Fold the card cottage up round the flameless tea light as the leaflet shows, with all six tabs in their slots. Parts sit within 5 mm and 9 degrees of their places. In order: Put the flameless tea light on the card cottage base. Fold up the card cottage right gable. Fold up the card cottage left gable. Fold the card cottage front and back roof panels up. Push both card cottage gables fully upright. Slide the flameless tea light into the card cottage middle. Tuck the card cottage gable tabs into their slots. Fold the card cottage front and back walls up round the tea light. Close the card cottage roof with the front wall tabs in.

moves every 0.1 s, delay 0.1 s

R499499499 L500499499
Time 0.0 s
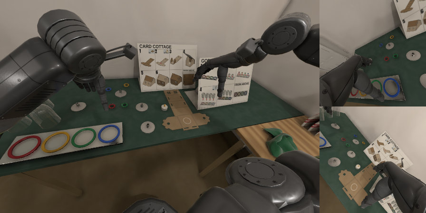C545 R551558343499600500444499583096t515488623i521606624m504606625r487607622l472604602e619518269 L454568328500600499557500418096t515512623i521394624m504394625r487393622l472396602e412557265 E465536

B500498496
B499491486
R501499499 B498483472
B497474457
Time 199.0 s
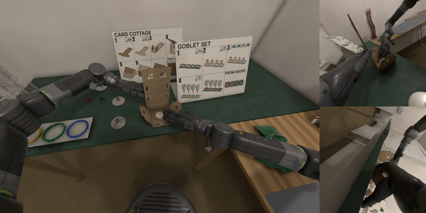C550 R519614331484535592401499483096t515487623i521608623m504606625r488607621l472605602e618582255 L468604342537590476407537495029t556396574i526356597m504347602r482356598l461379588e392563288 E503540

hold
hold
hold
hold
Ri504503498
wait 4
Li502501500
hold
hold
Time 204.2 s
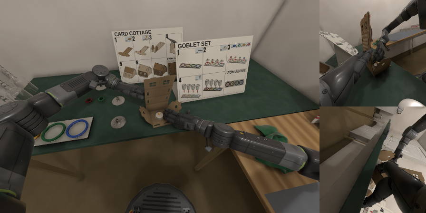C550 R519614331483535592402498482096t515487623i521609623m504606625r488607621l472605602e618582255 L469604334536583457407538495029t556396574i526356597m504347602r482356598l461379588e396566289 E503540

Ri505502499 L501501496i502500500e503509500
hold
L501500498500501501500
hold
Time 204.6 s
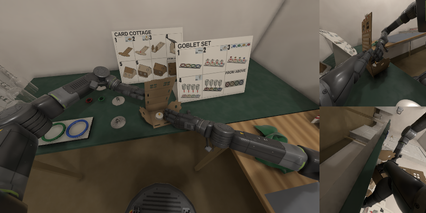C550 R519614331483535592402498482096t515487623i521608623m504606625r488607621l472605602e618582255 L469604333536582455408538495029t556396574i526355596m504347602r482356598l461379588e396569289 E503540

Ri505501499
Li502501500
hold
Ri506501499
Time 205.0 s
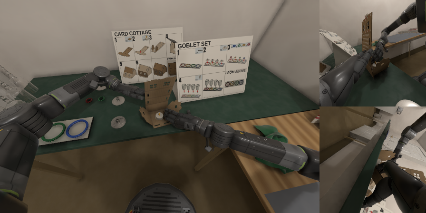C550 R519614331483535592402498482096t515487623i521608623m504606625r488607621l472605602e618582255 L469604333536581454408538495029t556396574i526356596m504347602r482356598l461379588e396569289 E503540

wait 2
Li503500500
Ri505501499
Ri505501499
Ri505501499
Ri505501499
Ri505501499 Li502501501
Ri505501499
Ri505500499
hold
Li502500501
hold
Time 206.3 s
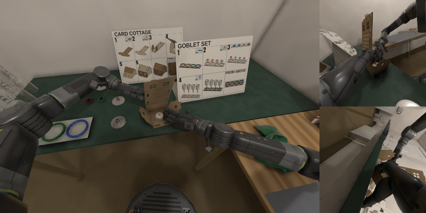C550 R519613331483535592402498482096t515487623i521608623m504606625r488607621l472605602e618582255 L469604333536581454407538495029t556396574i527356596m504347602r482356598l461379588e396569289 E503540

Ri505501499 Li502502503
hold
Li502501501
Li502501501
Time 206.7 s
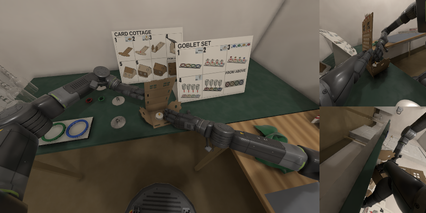C550 R519613331483535592402498482096t515487623i521608623m504606625r488607621l472605602e618582255 L469604333536581454408538495029t556396574i527356597m504347602r482356598l461379588e396569289 E503540

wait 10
Li501501500
hold
hold
hold
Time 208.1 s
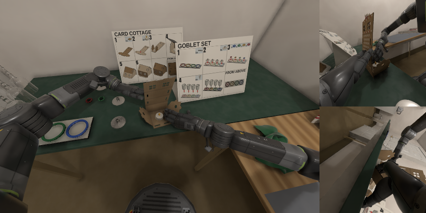C550 R519613331483535592402498482096t515487623i521608623m504606625r488607621l472605602e618582255 L469604333536581454407538495029t556396574i527357596m504347602r482356598l460379588e396569289 E503540

Li501500500
hold
hold
Ri505502499 Li501500500
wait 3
Li502500501
hold
hold
Li501501502
hold
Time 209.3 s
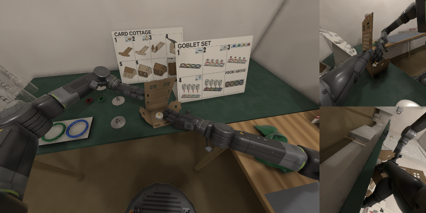C550 R519613331483535592402498482096t515487623i521608623m504606625r488607621l472605602e618582255 L469604333536581454407538495029t556396574i527356596m504347602r482356598l460379587e396569289 E503540

Li501501501
Li502501501
Ll500500499
hold
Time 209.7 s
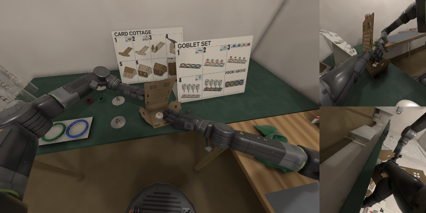C550 R519613331483535592402498482096t515487623i521608623m504606625r488607621l472605602e618582255 L469604333536581454408538495028t556396574i527358599m504347602r482356598l460379587e396569289 E503540

hold
Ll499497496
hold
Li501499498
hold
Li501499497
hold
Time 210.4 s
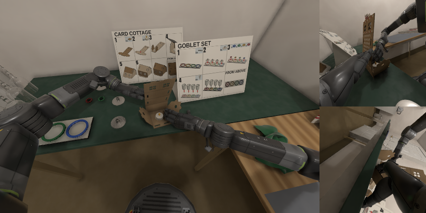C550 R519613331483535592402498482096t515487623i521608623m504606625r488607621l472605602e618582255 L469604333536581454408538495028t556396574i527358599m504347602r482356598l460379588e396569289 E503540

Li501498496
Li501498496
Li501497495
Li501497494
Li501496493
Ri505501499 Li502496492
hold
Li502496492
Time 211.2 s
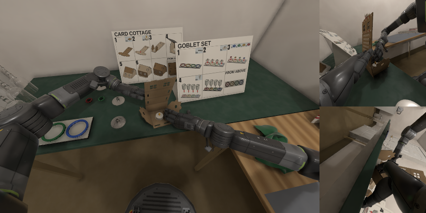C550 R519613331483535592402498482096t515487623i521608623m504606625r488607621l472605602e618582255 L469604333536581454407538495030t556396574i526354595m504347602r482356598l460379588e396569289 E503540

Li502500498
Li502500499
Ri505501499 Li502501501
Li502501502
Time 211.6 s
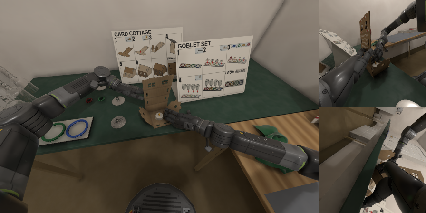C550 R519613331483535592402498482096t515487623i521608623m504606625r488607621l472605602e618582255 L470604333535582454407537495031t556396574i527352589m504347602r482356598l460379588e396569289 E503540

Li502501503
Li502502504
Li502502504
Li501503504
Li501504505
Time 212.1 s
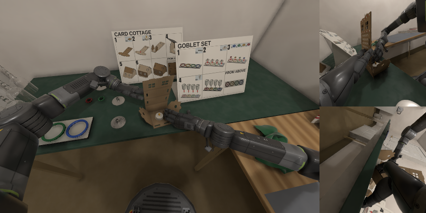C550 R519613331483535592402498482096t515487623i521608623m504606625r488607621l472605602e618582255 L470604333535582454407537495031t556396574i528353591m504347602r482356598l460379588e396569289 E503540

Li501504505
Li501505506
Li501505506
hold
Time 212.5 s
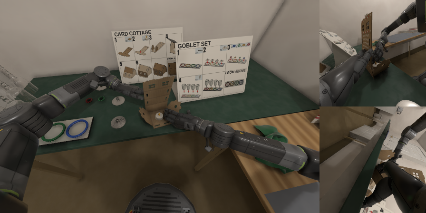C550 R519613331483535592402498482096t515487623i521608623m504606625r488607621l472605602e618582255 L470604333535582454407538495030t556396574i527355594m504347602r482356598l460379588e396569289 E503540

Ri504501499 Li501504505
Li500504505
Li500504505
Li501503504
Li501503504
hold
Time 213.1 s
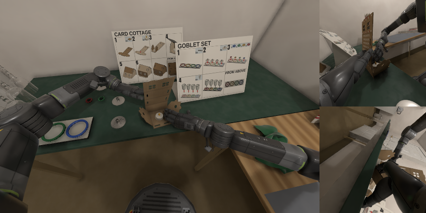C550 R519614331483535592402498482096t515487623i521608623m504606625r488607621l472605602e618582255 L470604333536582454407538495029t556396574i527356596m504347602r482356598l460379588e396569289 E503540

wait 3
Li500504504
hold
Li500504504
Li501503504
Li501503504
hold
hold
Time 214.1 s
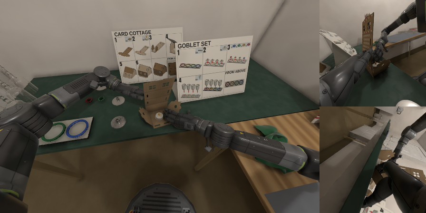C550 R519614331483535592402498482096t515487623i521608623m504606625r488607621l472605602e618582255 L470604333536581454408538495029t556396574i527357597m504347602r482356598l460379587e396569289 E503540

Li501503503
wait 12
L501500498
R502504501 L501500497
L502500496
L503501495
L503501494i502502503
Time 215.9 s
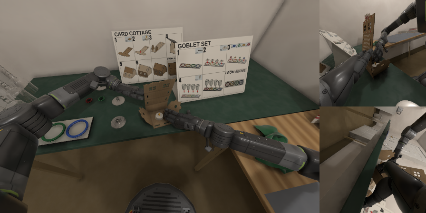C550 R519614331482535592402498482096t515487623i521608623m504606625r488607621l472605602e618582255 L470604333536582454408538495029t556396574i526357597m504347602r482356598l460379587e396569289 E503540

L504502494
L504502494i501502502
Ri505500499 L505502494
L505502494l500500499
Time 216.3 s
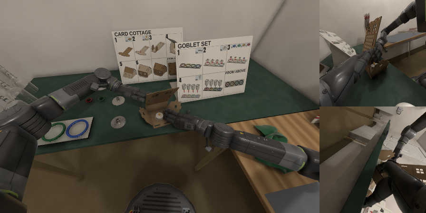C550 R519614331482535592402498482096t515487623i521608623m504606625r488607621l472605602e618582255 L471605331536581454408538495028t556396574i527358599m504347602r482356598l460379587e395570288 E503540

Ri506500499 L504503495
L503503496i500499498l500500499
L503502497i500498497l500497496
L502501497
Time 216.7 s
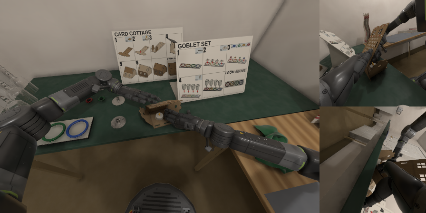C550 R519614331482535592402498482096t515487623i521608623m504606625r488607621l472605602e618582255 L472606329536581454408538495027t556396574i528360601m504347602r482356598l461381590e395570288 E503540

L502501498i499498496
Li499498495
Li500497495
Li500498495
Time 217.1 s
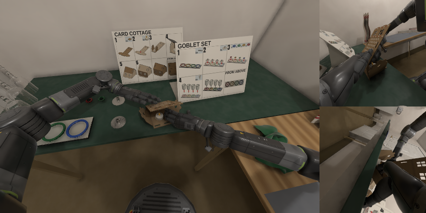C550 R519614331482535592402498482096t515487623i521608623m504606625r488607621l472605602e618582255 L473607329536581454408538495028t556396574i527358598m504347602r482356598l461380588e394571288 E503540

Li500498496
Li501497495
Ri506500499 Li501500500m500500501
hold
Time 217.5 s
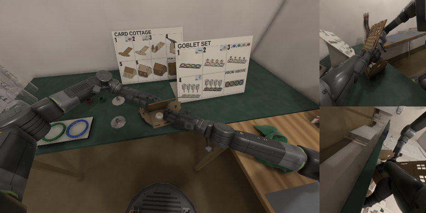C550 R519614331482535592402498482096t515487623i521608623m504606625r488607621l472605602e618582255 L473607329535582454407538495030t556396574i527354592m504346601r482356598l461379588e394570288 E503540

Ri507500499 Li500502503m501501501l499498497
Li500502503m501500500
Li501502503
Li501502504m501501501
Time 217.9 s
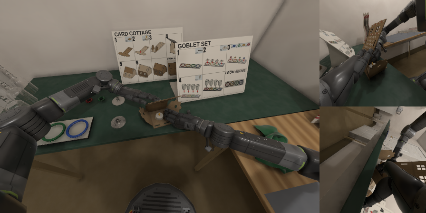C550 R519614331482534592402498482096t515487623i521608623m504606625r488607621l472605602e618582255 L473606329536582454407538495030t556396574i527355593m504346601r482356598l461380588e394570288 E503540

Lm501501500
Li500503504m501501500
Li500502503m501501501
Li500503503m500500501
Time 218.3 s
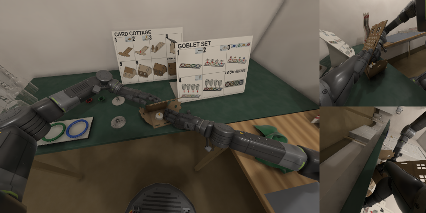C550 R519614331482534592402498482096t515487623i521608623m504606625r488607621l472605602e618582255 L473606329535582454407538495030t556396574i527355595m505347601r482356598l461380588e394570288 E503540

Li500503503
Li500503504m499500500
hold
Li500503504
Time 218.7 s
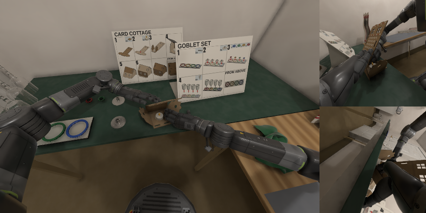C550 R519614331482534592402498482096t515487623i521608623m504606625r488607621l472605602e618582255 L473606329536582454407538495030t556396574i527356596m505347602r482356598l461380588e394570288 E503540

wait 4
Li500503503
hold
hold
Ri506500499
hold
hold
Li500504504
hold
hold
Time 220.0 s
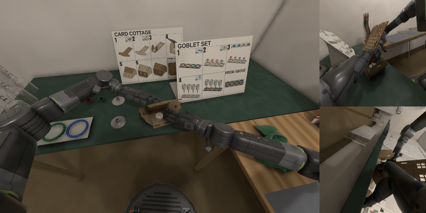C550 R519614331482534592402498482096t515487623i521608623m504606625r488607621l472605602e618582255 L473606329535582454407538495029t556396574i527356596m504347602r482356598l461380588e394570288 E503540

Li500504504
Li500504505
Li500503504
Li499504505
Li499503504
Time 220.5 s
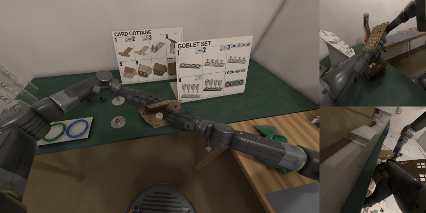C550 R519614331482534592402498482096t515487623i521608623m504606625r488607621l472605602e618582255 L473606329535582454407538495029t556396574i527357597m504347602r482356598l461379588e394570288 E503540

hold
Li500503503
hold
Li500502502
